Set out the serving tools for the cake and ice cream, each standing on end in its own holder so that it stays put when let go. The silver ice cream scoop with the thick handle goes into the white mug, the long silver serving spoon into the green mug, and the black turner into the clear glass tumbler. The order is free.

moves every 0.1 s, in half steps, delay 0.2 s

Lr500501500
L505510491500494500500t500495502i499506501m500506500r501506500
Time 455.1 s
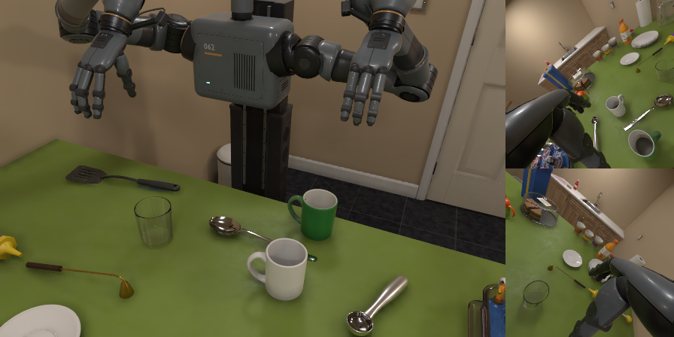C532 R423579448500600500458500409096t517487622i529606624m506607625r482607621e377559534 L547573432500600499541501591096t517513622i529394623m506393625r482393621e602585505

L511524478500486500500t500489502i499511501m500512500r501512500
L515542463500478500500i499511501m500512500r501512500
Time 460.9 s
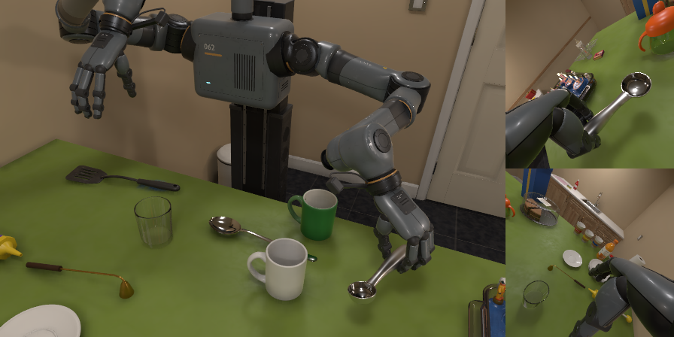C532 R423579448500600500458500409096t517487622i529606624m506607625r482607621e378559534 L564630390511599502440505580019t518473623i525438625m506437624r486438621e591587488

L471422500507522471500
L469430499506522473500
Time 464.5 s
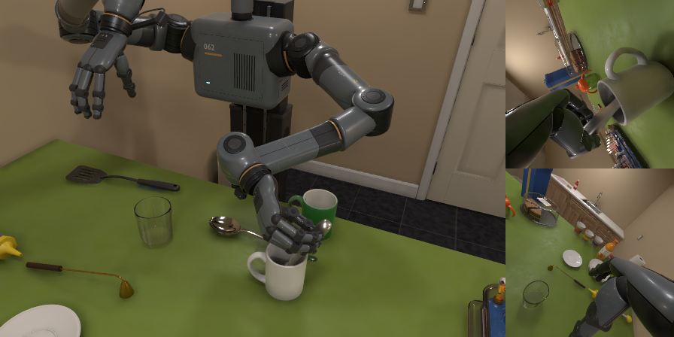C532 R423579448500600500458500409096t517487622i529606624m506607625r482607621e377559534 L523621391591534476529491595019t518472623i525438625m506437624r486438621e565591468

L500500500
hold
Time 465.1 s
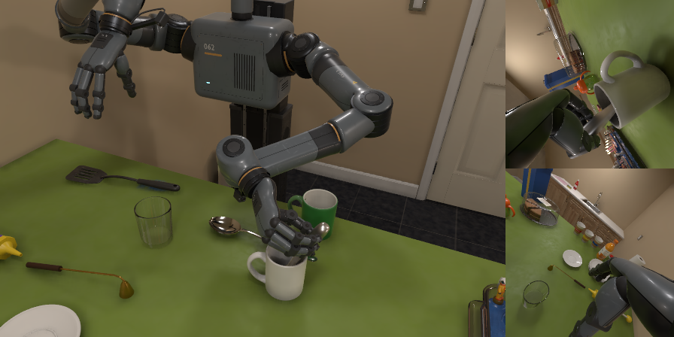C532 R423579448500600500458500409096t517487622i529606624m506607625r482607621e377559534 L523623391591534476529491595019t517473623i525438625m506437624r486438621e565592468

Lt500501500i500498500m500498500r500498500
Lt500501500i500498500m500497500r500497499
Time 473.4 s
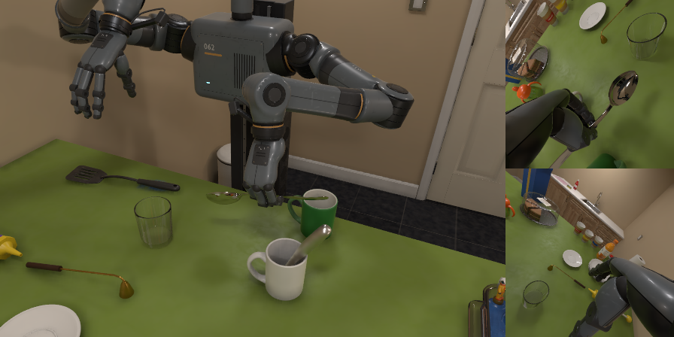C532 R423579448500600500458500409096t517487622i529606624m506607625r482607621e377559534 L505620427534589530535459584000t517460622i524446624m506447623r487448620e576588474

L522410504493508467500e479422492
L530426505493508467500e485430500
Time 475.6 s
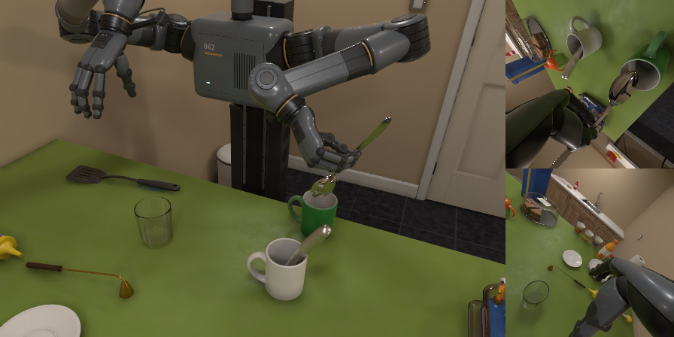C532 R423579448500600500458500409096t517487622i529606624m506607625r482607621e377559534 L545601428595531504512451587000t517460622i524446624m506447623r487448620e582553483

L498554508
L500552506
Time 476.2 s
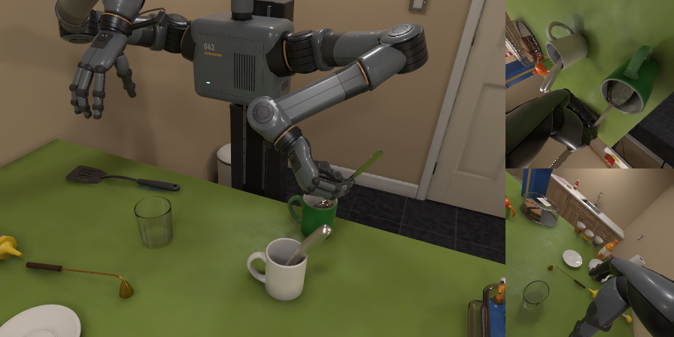C532 R423579448500600500458500409096t517487622i529606624m506607625r482607621e377559534 L545618430595531504512452587000t517460622i524446624m506447623r487448620e580558480

L499510502e493498496
hold
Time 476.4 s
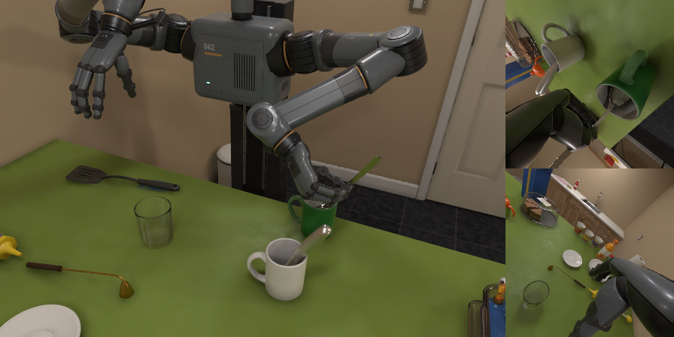C532 R423579448500600500458500409096t517487622i529606624m506607625r482607621e377559534 L545621430595531504512452587000t517461623i524447624m506448623r487449620e580559479

hold
hold
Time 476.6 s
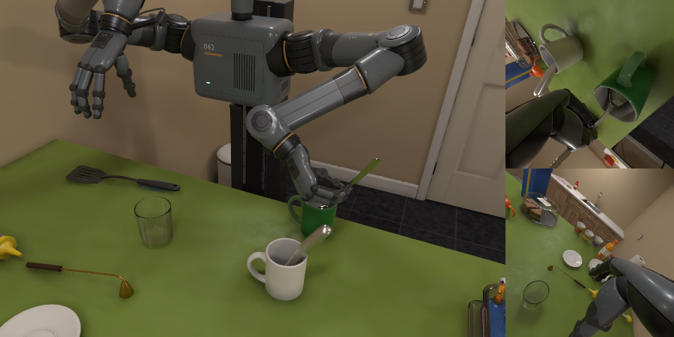C532 R423579448500600500458500409096t517487622i529606624m506607625r482607621e377559534 L545622430595531504512452587000t517461623i524447624m506448623r487449620e579558478

Lt502481492i499514493m500504498r500502499
Lt501493498i500505498m500501499r500501500
Lt500501500i500499500m500499500r500499500
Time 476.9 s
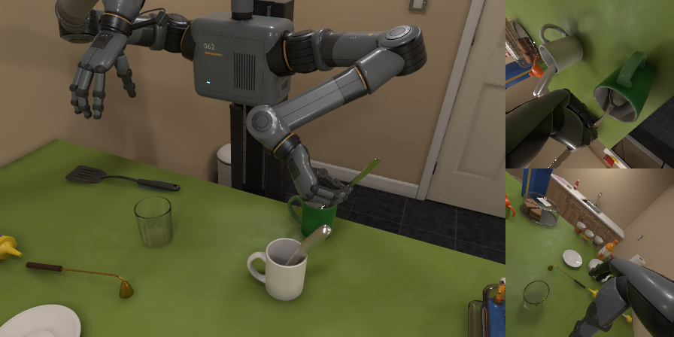C532 R423579448500600500458500409096t517487622i529606624m506607625r482607621e377559534 L545622430595531504512452587000t517461623i524447624m506448623r487449620e579559478

Lt500501500i500499500m500499500r500498500
Lt500502500i500499500m500498500r500497500
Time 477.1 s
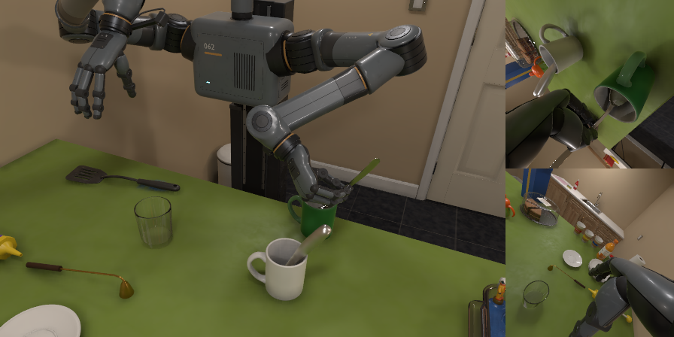C532 R423579448500600500458500409096t517487622i529606624m506607625r482607621e377559534 L545622430595531504512452587000t517461623i524446624m506447623r487449620e579559478

Lt500502500i500499500m500498500r500497500
Lt500506500i501494500m500494500r499493500
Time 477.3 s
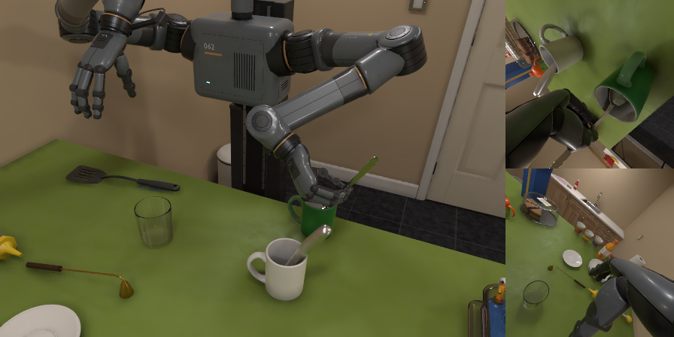C532 R423579448500600500458500409096t517487622i529606624m506607625r482607621e377559534 L545622430595531504512452587001t517463623i524445624m506446623r487448620e579559478

Lt500507500i501491500m500492501r499491501
Li501493500m500493501r499492501
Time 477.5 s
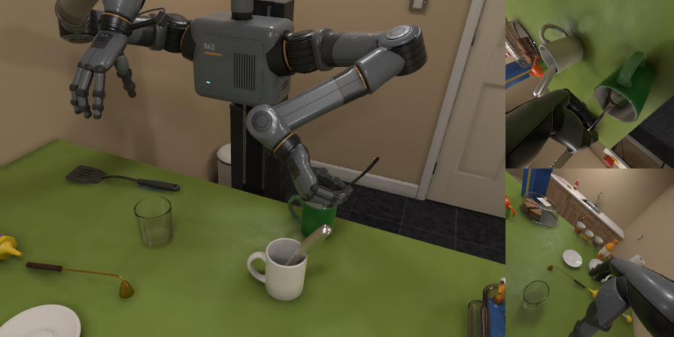C532 R423579448500600500458500409096t517487622i529606624m506607625r482607621e377559534 L545622430595531504512452587004t517464623i524444624m506445623r487445620e579559478

hold
Lr500498500
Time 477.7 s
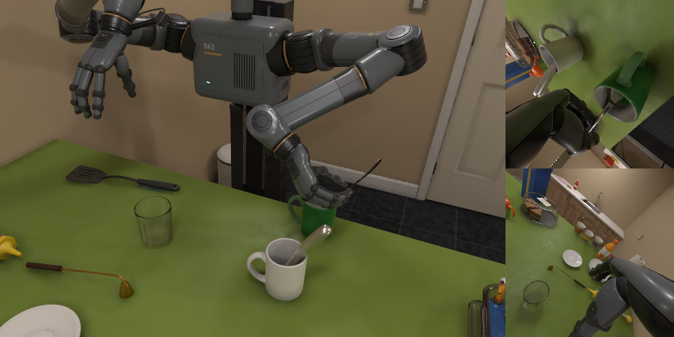C532 R423579448500600500458500409096t517487622i529606624m506607625r482607621e377559534 L545622430595531504512452587014t517469623i525438624m506439624r486439620e579558478

Lm500499500
hold
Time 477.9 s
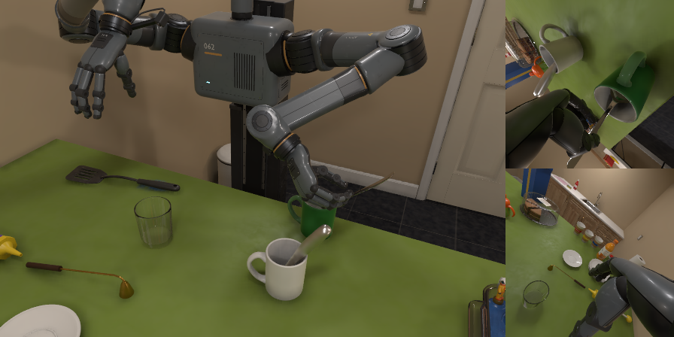C532 R423579448500600500458500409096t517487622i529606624m506607625r482607621e377559534 L545622430595531504512452587018t517470623i525436624m506437624r486436621e579558478

hold
R497518512t500502501i500498501m500497500r500497500 L481490501t500504500i500496500m500496500r500496500
R493540523501498502500t500508502i499492501m500492500r501492500 L461478499t500510500i501491500m500490500r499490500
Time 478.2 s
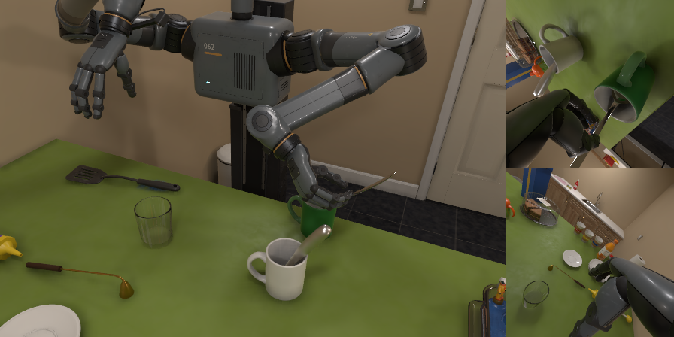C532 R423579448500600500458500409096t517487622i529606624m506607625r482607621e377559534 L545622430595531504512452587018t517471623i525436624m506436624r486436621e579558478

R485560535501498504500t500511501i499489501m500488500r501488500 L451460496500498506500t500513500i501488500m500487500r499487500
R481574544501498504500t500511501i499488500m500488500r501489500 L456444493498498514500
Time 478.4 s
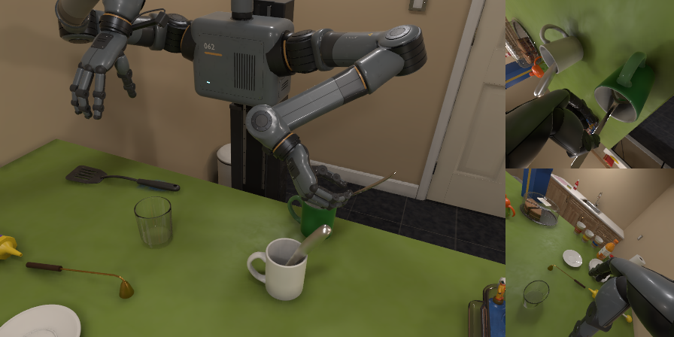C532 R423581449500600500458500409096t517488622i529606624m506606625r482606621e377560535 L543621430595531504512452587020t517471623i525435624m506435624r486435621e578558478

R483582549501498504500t500512500i499489500m500488500r501488500 L484432491497500524500
R485582552501498504500t500511500i499488500m500488500r501488500 L514426489499500531500
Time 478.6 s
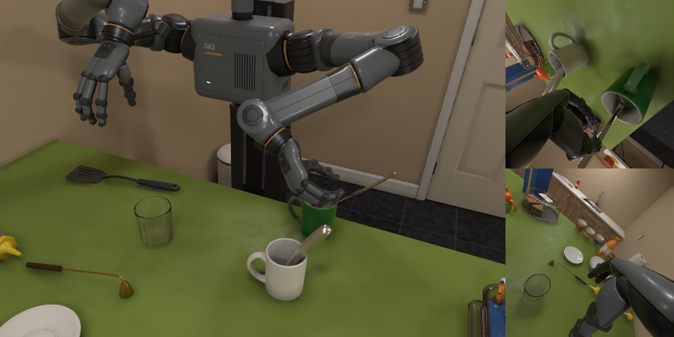C532 R421589454498600501459500409083t517497624i528596625m506597625r483596621e372564541 L537616429594534505513452587039t517481623i526426624m506425624r485425621e575557476

R487580557502496507500t500511500i499488500m500488500r501488500 L530426490498498535500
R485578558502496507500t500511500i499488500m500488500r501488500 L534428489497498537500
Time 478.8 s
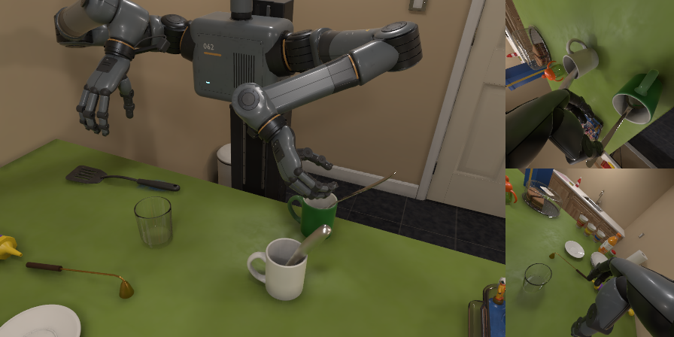C532 R418598459496600501459499409069t517504624i527588625m506589625r484589621e369567546 L535609428590543504518455587045t517484623i526423624m506422624r485422621e580554481

R480576561502496507500t500510500i499490500m500489500r501489500 L531432488498498535500
R476574566502498507500t500509500i500495500m500495500r500495500 L526436489497498530500
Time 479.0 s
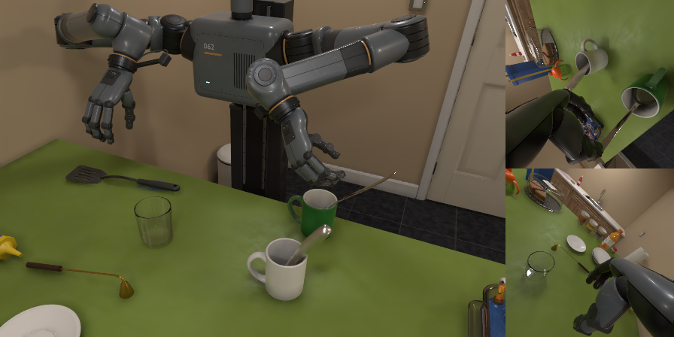C532 R417605464494600501460499408058t517509624i527582625m506584625r484583621e367568549 L538603427585552505522457588045t517484623i526423624m506422624r485422621e583553484

R475568570502496507500t500502500i500497500m500496500r500496500 L519450491497498524500
R476564568502496507500t500503500 L514466494499500516500
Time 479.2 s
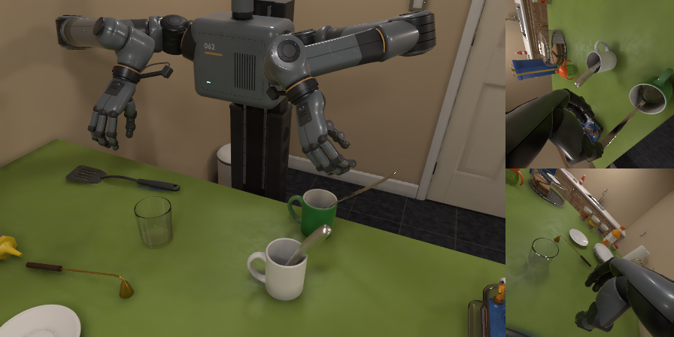C532 R415615472491600501462498407041t517517624i526574625m506575625r485574621e364570559 L542594426576565505527462588045t517484623i526423624m506422624r485422621e590551494

R482568555502498507500t500501500i500498500m500499500 L509482497500500508500
R489574538503498505500t500507498i500495499m500498499
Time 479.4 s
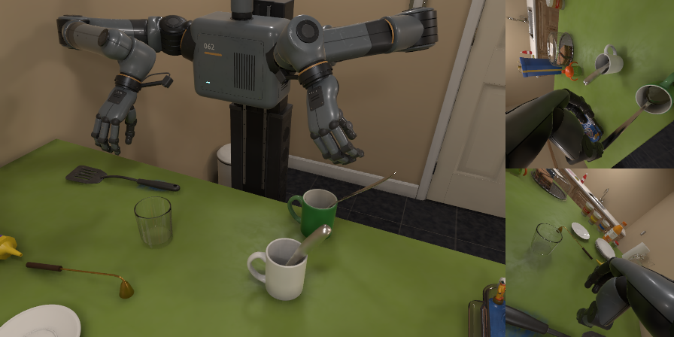C532 R412621478489599502463497407038t517519624i526573625m506574625r485574621e363571563 L543590425571570504529465589045t517484623i526423624m506422624r485422621e591551495

R493562517t500502500i500499500m500499500
R497544503i500501500 L499502498
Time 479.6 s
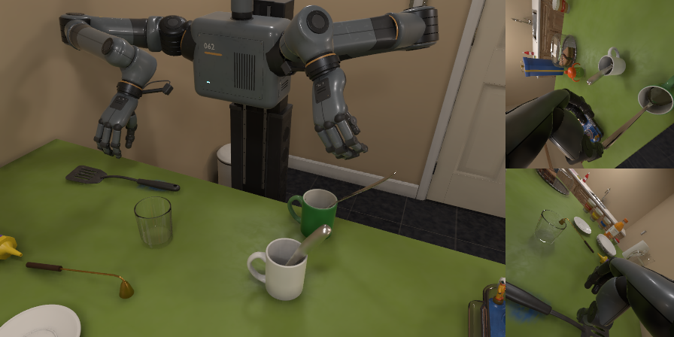C532 R410630486485599502464497407036t517520624i526572625m506572625r485572621e362572570 L544588425568573504531466589045t517484623i526423624m506422624r485422621e592551497

R500522500m500501500
R502508501499500502500
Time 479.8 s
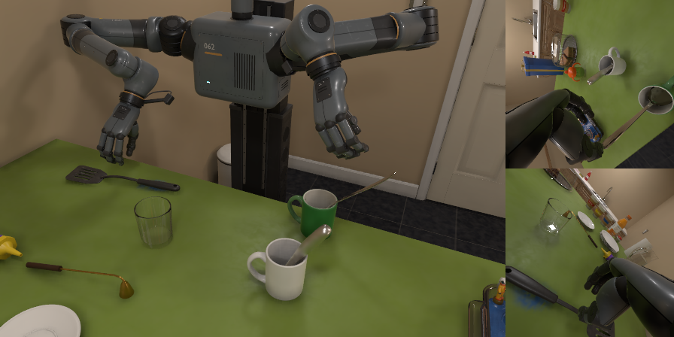C532 R409635487485599503465497406031t517523623i526570624m506571624r485572621e361573570 L544588425568573504531466589045t517484623i526423624m506422624r485422621e592551497

hold
hold
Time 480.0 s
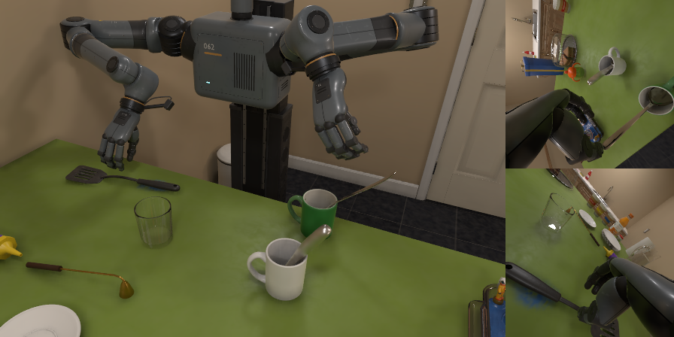C532 R409638487485599503465497406033t517522624i526571625m506572624r485572621e361575570 L544588424568573504531466589045t517484623i526423624m506422624r485422621e592551497

R493520504
R488542507
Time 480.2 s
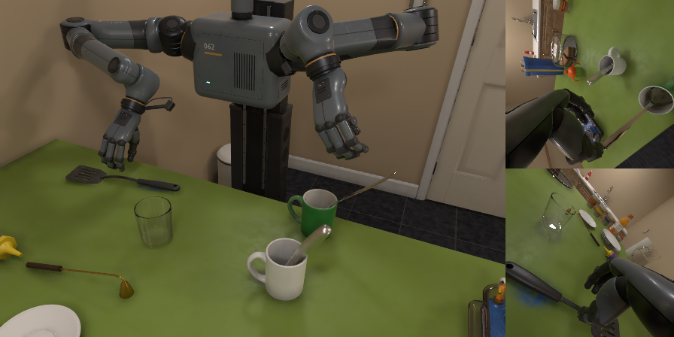C532 R409638487484599502465497406034t517522624i526572625m506572624r485572621e362575569 L544588424568573504531466589045t517484623i526423624m506422624r485422621e592551497

R490550505
R495548503
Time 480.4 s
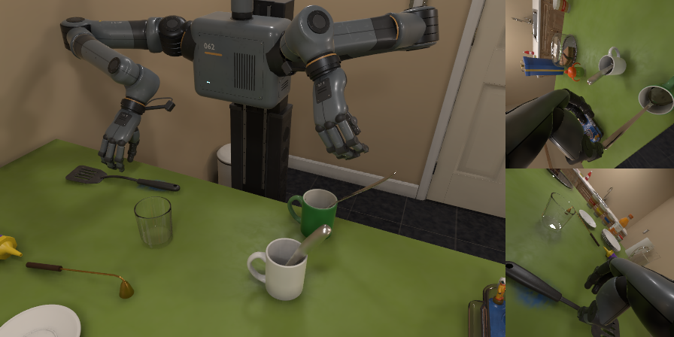C532 R409640487484599502465497406034t517522624i526572625m506572624r485572621e361575570 L544588424568573504531466589045t517484623i526423624m506422624r485422621e592551497

R500538500
R502526501
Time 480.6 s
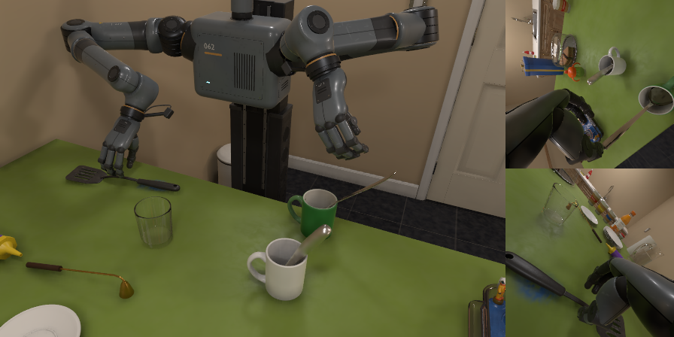C532 R408645488484599503465497406034t517522624i526572625m506572624r485572621e361577571 L544588424568573504531466589045t517484623i526423624m506422624r485422621e592551497

R500512500
hold
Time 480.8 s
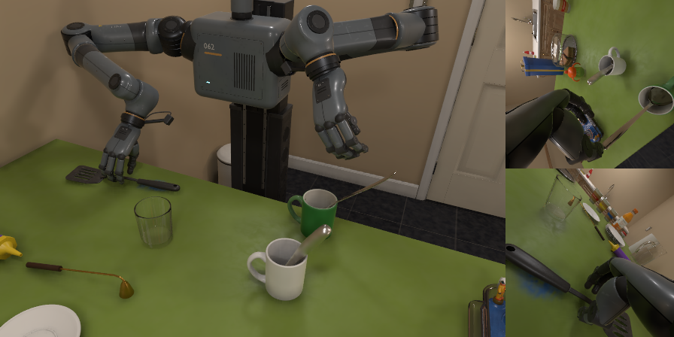C532 R407650488484599503465497406034t517522624i526572625m506572624r485572621e361580570 L544588424568573504531466589045t517484623i526423624m506422624r485422621e592551497

hold
hold
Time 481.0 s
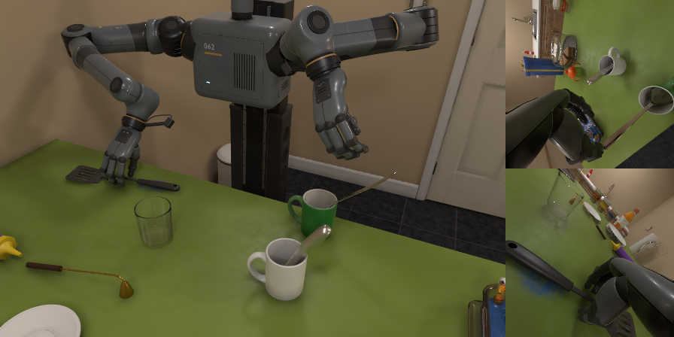C532 R407652488484599503465497406034t517522624i526572625m506572624r485572621e362580570 L544588424568573504531466589045t517484623i526423624m506422624r485422621e592551497

R500502500500502500500
R500506500
hold
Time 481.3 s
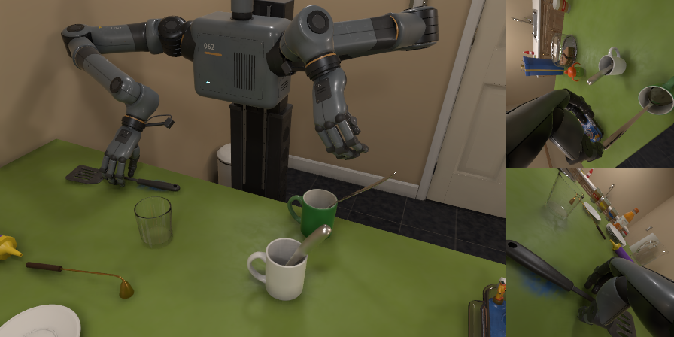C532 R407652488484599503465497407034t517522624i526572625m506572624r485572621e362581570 L544588424568573504531466589045t517484623i526423624m506422624r485422621e592551497

hold
R500496500
R500490500t500503500i500498500m500498500r500497500
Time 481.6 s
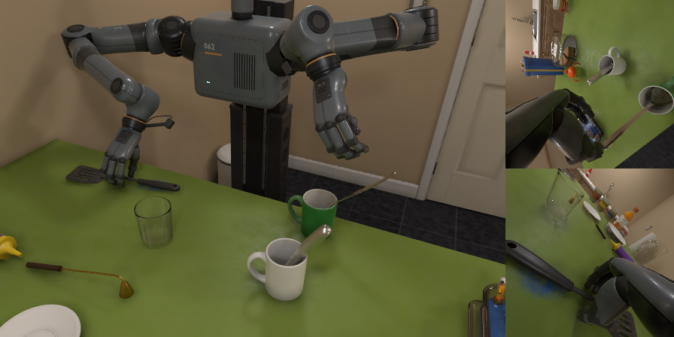C532 R408652488484599503464497407034t517522624i526572625m506572624r485572621e362581570 L544588425568573504531466589045t517484623i526423624m506422624r485422621e592551497

R500490500t500506500i500495500m500496500r500495500
Rr500495500
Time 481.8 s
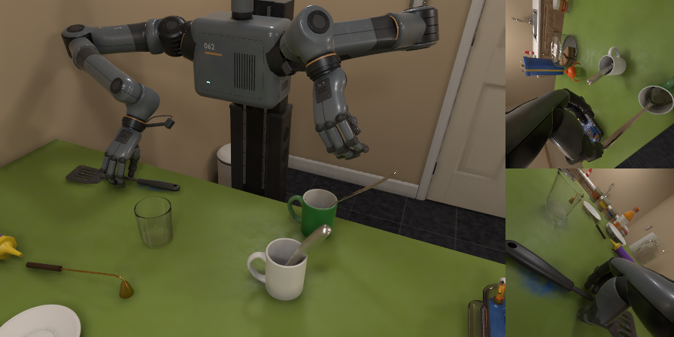C532 R408651488484599503464497407034t517522624i526572625m506572624r485572621e362580570 L544588424568573504531466589045t517484623i526423624m506422624r485422621e592551497

Rt500505500i500495500m500496500r500494500
Rt500504500i500495500m500496500r500494500
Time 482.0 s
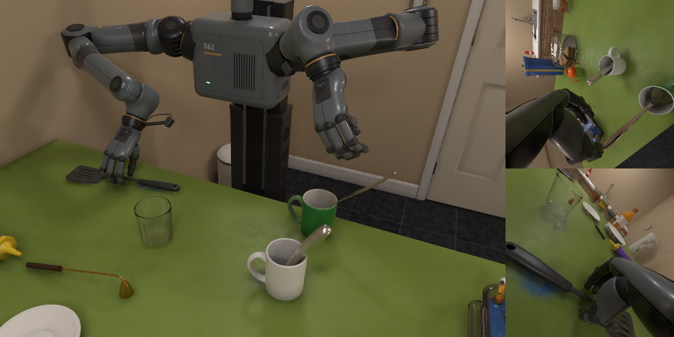C532 R407651488484599503464497407029t517524624i526570625m506571624r485569621e362580570 L544588424568573504531466589045t517484623i526423624m506422624r485422621e592551497

Rt500504500i500495500m500496500r500494500
Rt500505500i500495500m500496500r501494500
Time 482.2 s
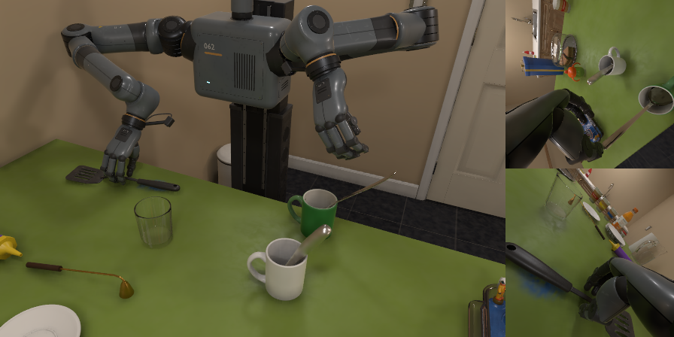C532 R408650488484599503464497407023t517528624i525567625m506568624r486566621e362580570 L544588424568573504531466589045t517484623i526423624m506422624r485422621e592551497

Rt500505500i500495500m500496500r501494500
Rt500505500i500495500m500496500r501494500
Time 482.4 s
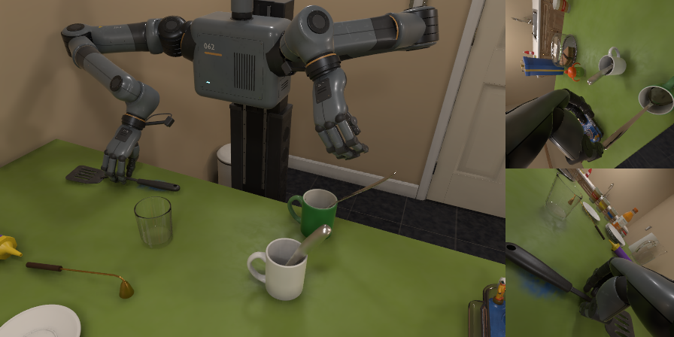C532 R408650488484599503464497407018t517530624i525563625m506565624r486562621e362580570 L544588424568573504531466589045t517484623i526423624m506422624r485422621e592551497

Rt500505500i500495500m500496500r501494500
Rt500501500i499495500m500496501r500499499
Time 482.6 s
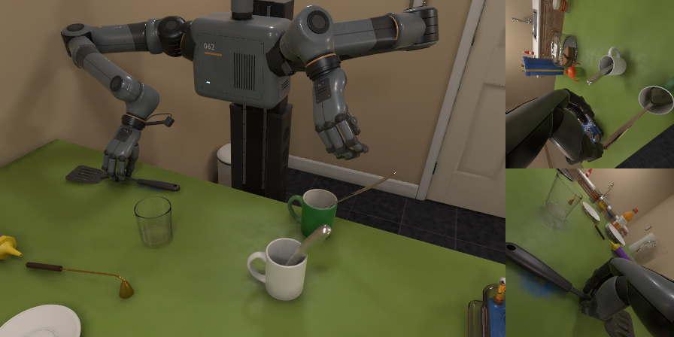C532 R408650488484599503464497407011t517534624i525560625m506562624r487557621e362580570 L544588424568573504531466589045t517484623i526423624m506422624r485422621e592551497

Ri499494499m500496500
Rt500500499i500499499m500495500
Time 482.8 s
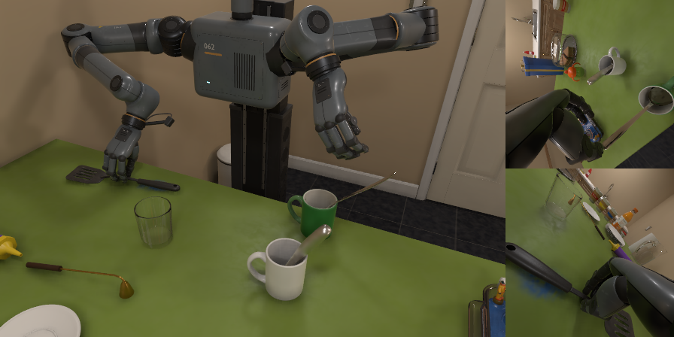C532 R408650488484599503464497407008t517535624i524557625m506560624r487556622e362580570 L544588424568573504531466589045t517484623i526423624m506422624r485422621e592551497

Rt500507498i500497499m500500499
Rt501513497i500496499m500500499
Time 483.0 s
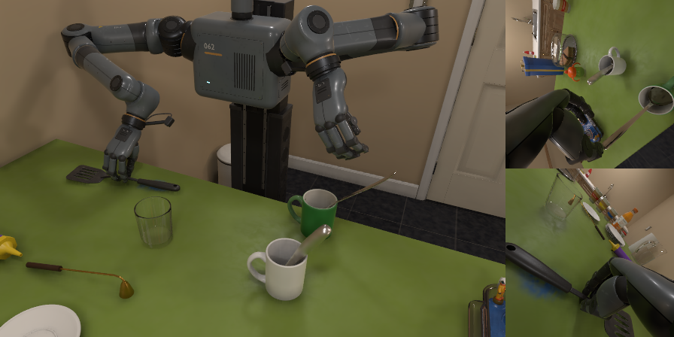C532 R408650488484599503464497407007t517534624i524556625m506559625r487555621e362580570 L544588424568573504531466589045t517484623i526423624m506422624r485422621e592551497

hold
R500498500i500494498m500498499
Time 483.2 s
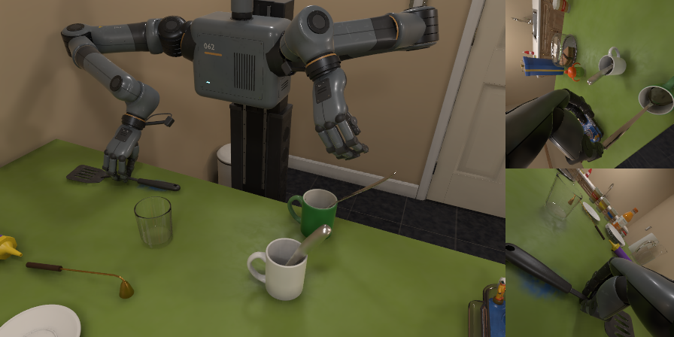C532 R408650488484599503464497407006t516534624i524556625m506558625r487556621e362580570 L544588424568573504531466589045t517484623i526423624m506422624r485422621e592551497

R498480499t502509498m500497499
R498458499
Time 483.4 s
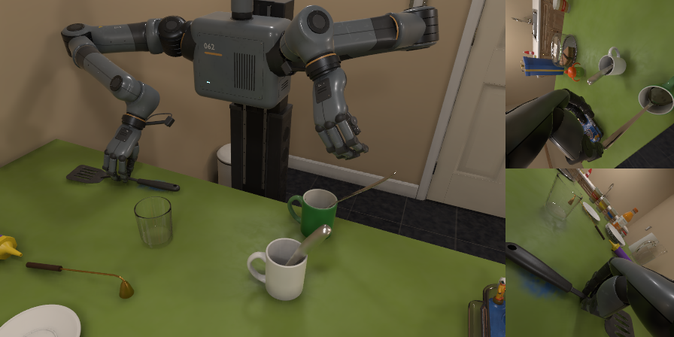C532 R408650488484599503464497407005t516536624i524556625m506559625r487556621e362580570 L544588425568573504531466589045t517484623i526423624m506422624r485422621e592551497

R501440496501498502500t502509497
R504428493502498507500
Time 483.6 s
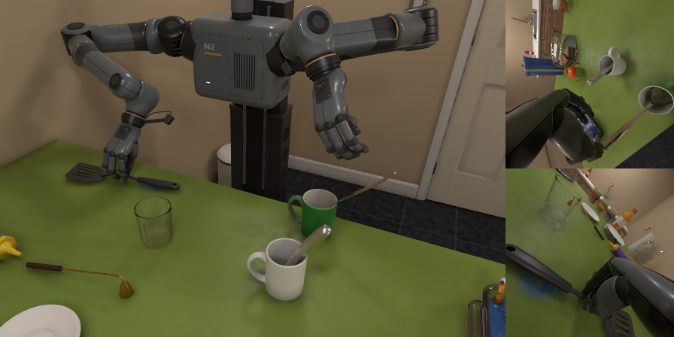C532 R407648488484599503464497407005t517536624i524556625m506559625r487556621e361579570 L544588424568573504531466589045t517484623i526423624m506422624r485422621e592551497

R505418483505498512500
R510412474508498517500 L500500500
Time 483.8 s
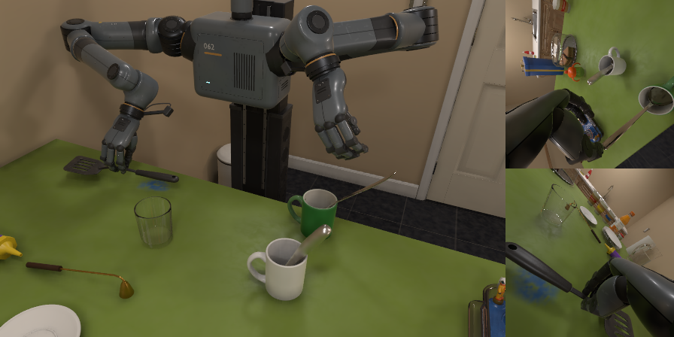C532 R408641487483598503465497406005t517536624i524556625m506559625r487556621e361576571 L544588424568573504531466589045t517484623i526423624m506422624r485422621e592551497

R512408466509498519500
R513404462510496522500
